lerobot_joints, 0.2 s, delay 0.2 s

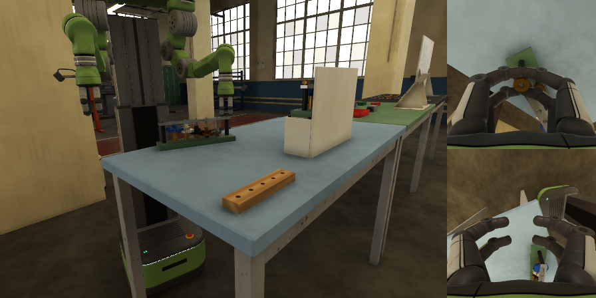R joints 12 -36 88 63 117 152 -69, 423 -267 1021, 0 1 -100, -99 12 0, 35, tips 18 -26 130, 18 25 131, -18 25 131, -18 -25 131. L joints 8 -48 92 59 133 130 -88, 401 244 964, -1 0 -100, 84 -55 -1, 0, tips 18 5 130, 18 -3 130, -18 -5 132, -18 6 131. Torso joints 806. Base. Camera 1320 -308 1118, -83 48 -27, 51 86 -3
{"right_j1.pos": 11.8, "right_j2.pos": -35.9, "right_j3.pos": 87.6, "right_j4.pos": 62.6, "right_j5.pos": 116.5, "right_j6.pos": 152.4, "right_j7.pos": -68.6, "right_grip.pos": 28, "right_thumb_x.pos": 18.0, "right_thumb_y.pos": -25.6, "right_thumb_z.pos": 130.2, "right_index_x.pos": 18.4, "right_index_y.pos": 25.4, "right_index_z.pos": 130.6, "right_middle_x.pos": -18.4, "right_middle_y.pos": 25.4, "right_middle_z.pos": 130.7, "right_ring_x.pos": -18.4, "right_ring_y.pos": -25.2, "right_ring_z.pos": 130.8, "left_j1.pos": 8.1, "left_j2.pos": -47.5, "left_j3.pos": 91.6, "left_j4.pos": 59.0, "left_j5.pos": 132.9, "left_j6.pos": 129.9, "left_j7.pos": -88.2, "left_grip.pos": 0, "left_thumb_x.pos": 18.5, "left_thumb_y.pos": 5.1, "left_thumb_z.pos": 130.2, "left_index_x.pos": 18.4, "left_index_y.pos": -3.4, "left_index_z.pos": 130.3, "left_middle_x.pos": -18.4, "left_middle_y.pos": -5.1, "left_middle_z.pos": 131.5, "left_ring_x.pos": -18.4, "left_ring_y.pos": 5.6, "left_ring_z.pos": 131.5, "t1.pos": 805.8, "forward.pos": 0.0, "left.pos": 0.0, "turn_left.pos": 0.0}

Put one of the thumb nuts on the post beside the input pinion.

{"right_j1.pos": 11.8, "right_j2.pos": -35.9, "right_j3.pos": 87.7, "right_j4.pos": 62.6, "right_j5.pos": 116.5, "right_j6.pos": 152.5, "right_j7.pos": -68.6, "right_grip.pos": 28, "right_thumb_x.pos": 18.0, "right_thumb_y.pos": -25.6, "right_thumb_z.pos": 130.2, "right_index_x.pos": 18.4, "right_index_y.pos": 25.0, "right_index_z.pos": 130.4, "right_middle_x.pos": -18.4, "right_middle_y.pos": 25.5, "right_middle_z.pos": 130.7, "right_ring_x.pos": -18.4, "right_ring_y.pos": -25.3, "right_ring_z.pos": 130.7, "left_j1.pos": 8.1, "left_j2.pos": -47.6, "left_j3.pos": 91.6, "left_j4.pos": 59.0, "left_j5.pos": 132.9, "left_j6.pos": 129.9, "left_j7.pos": -88.1, "left_grip.pos": 15, "left_thumb_x.pos": 18.5, "left_thumb_y.pos": 17.2, "left_thumb_z.pos": 130.9, "left_index_x.pos": 18.4, "left_index_y.pos": -17.8, "left_index_z.pos": 130.2, "left_middle_x.pos": -18.4, "left_middle_y.pos": -18.1, "left_middle_z.pos": 130.4, "left_ring_x.pos": -18.4, "left_ring_y.pos": 17.6, "left_ring_z.pos": 130.3, "t1.pos": 805.7, "forward.pos": 0.1, "left.pos": 0.0, "turn_left.pos": 0.0}
